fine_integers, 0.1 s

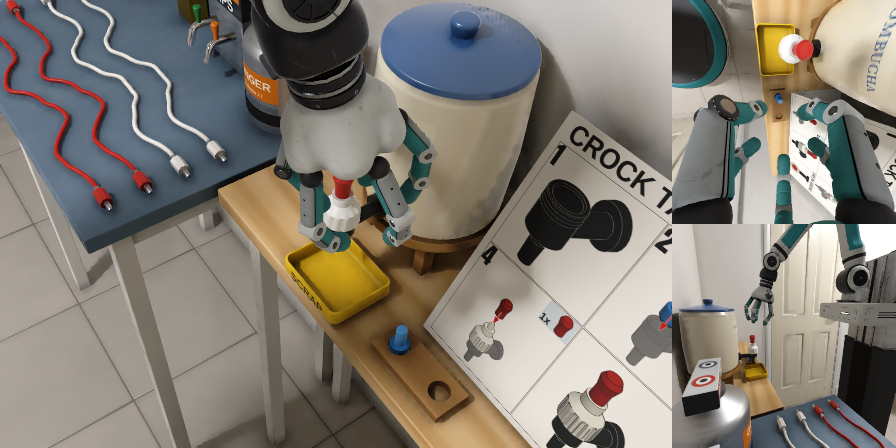R 507 -27 232, 26 -3 -97, 71 -67 21, 67, tips 0 -45 147, 37 -12 147, 24 32 147, -24 32 147, -37 -12 147. Camera 297 -422 701, 28 61 -74, 92 -39 3
50707,-2723,23243,27326,12039,3352,6670,0,-4466,14709,3706,-1174,14704,2355,3196,14705,-2358,3192,14705,-3732,-1204,14704

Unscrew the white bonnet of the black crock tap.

51338,48,22576,28872,8256,4066,5222,0,-3666,14509,2506,-774,14304,1555,2096,14305,-1558,2092,14305,-2532,-804,14304
